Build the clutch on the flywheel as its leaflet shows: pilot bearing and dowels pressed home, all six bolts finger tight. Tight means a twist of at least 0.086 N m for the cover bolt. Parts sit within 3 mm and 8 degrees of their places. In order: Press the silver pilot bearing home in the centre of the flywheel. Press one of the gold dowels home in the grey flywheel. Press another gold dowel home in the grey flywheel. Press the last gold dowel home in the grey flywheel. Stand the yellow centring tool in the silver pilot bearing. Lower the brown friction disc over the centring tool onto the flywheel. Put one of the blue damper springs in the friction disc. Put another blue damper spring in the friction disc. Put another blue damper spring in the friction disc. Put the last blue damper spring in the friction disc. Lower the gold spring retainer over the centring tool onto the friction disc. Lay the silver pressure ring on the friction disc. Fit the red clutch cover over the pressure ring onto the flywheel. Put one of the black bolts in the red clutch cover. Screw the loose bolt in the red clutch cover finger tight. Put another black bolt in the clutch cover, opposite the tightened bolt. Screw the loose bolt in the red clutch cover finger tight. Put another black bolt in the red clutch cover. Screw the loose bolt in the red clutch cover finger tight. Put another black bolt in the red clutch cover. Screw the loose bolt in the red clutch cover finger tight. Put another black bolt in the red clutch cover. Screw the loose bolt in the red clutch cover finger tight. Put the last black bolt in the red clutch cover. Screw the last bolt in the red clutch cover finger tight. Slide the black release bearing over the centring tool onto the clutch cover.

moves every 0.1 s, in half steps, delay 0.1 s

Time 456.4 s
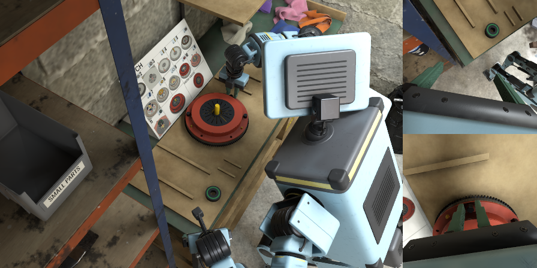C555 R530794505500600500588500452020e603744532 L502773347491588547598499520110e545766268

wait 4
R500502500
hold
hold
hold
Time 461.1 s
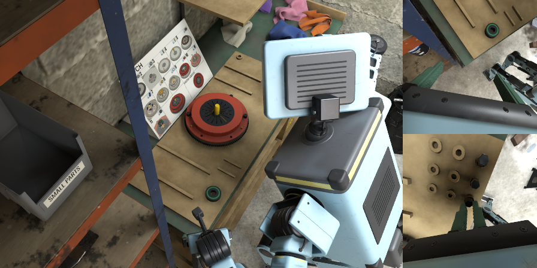C555 R592800516500600500600500496014e668754531 L502773347491588547598499520110e545766268

R493466497
R486464493
R472464481
R457462472e441474519 Le498500500
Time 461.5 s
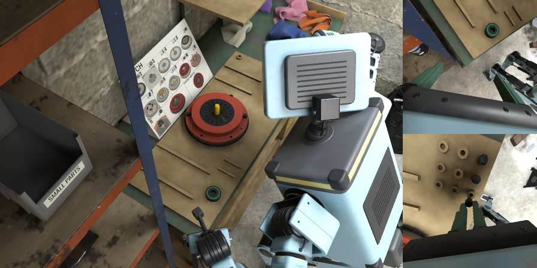C555 R590793515500600500600500496014e665752532 L502773347491588547598499520110e545766268

R441456463
R430454458
R424466451
R425482446
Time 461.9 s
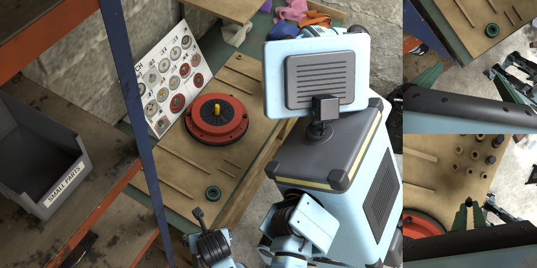C555 R577784507500600501600500496014e649746536 L502773347491588547598499520110e545766268

R424492442e400470499
R422494441e400470492
R423494443e401476486
R421494445e402480480
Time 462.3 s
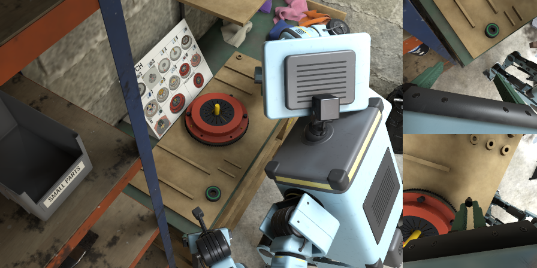C555 R561781495500600501600500496014e627739537 L502773347491588547598499520110e545766268

R423494445e404480473 Le498504500
R424496440e407482466
R424498438e410486462
R423498436e411488455
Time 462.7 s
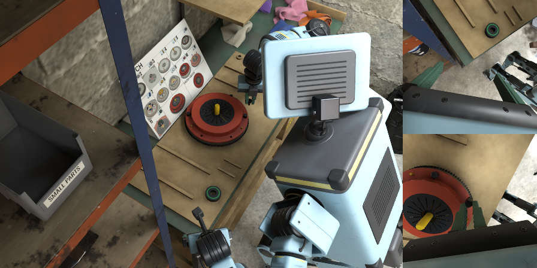C555 R544781482501600500600499496014e606735531 L502773347491588546598499520110e545767269

R424498438e414490451
R424498440e419492447
R422500441e422494441
R422502439e425498436
